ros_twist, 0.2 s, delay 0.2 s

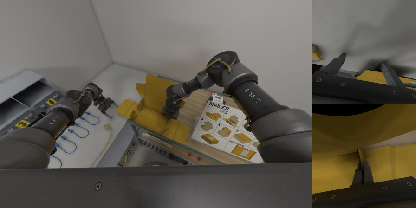R 488 -104 62, 14 -2 -99, -41 -91 -4, 2. L 569 331 16, -22 -48 -85, 91 -41 0, 93. Base. Head -1 54. Camera 123 -1 754, 58 -1 -81, -2 -100 0

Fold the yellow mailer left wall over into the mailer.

right_twist: {linear: {x: 0.000, y: 0.000, z: 0.000}, angular: {x: 0.00, y: 0.00, z: 0.00}}
right_gripper: {position: 0.000}
left_twist: {linear: {x: 0.001, y: -0.003, z: -0.001}, angular: {x: -0.03, y: 0.01, z: -0.02}}
left_gripper: {position: 0.098}
cmd_vel: {linear: {x: 0.000, y: 0.000}, angular: {z: 0.00}}
head: {pan: 0.00, tilt: 0.00}
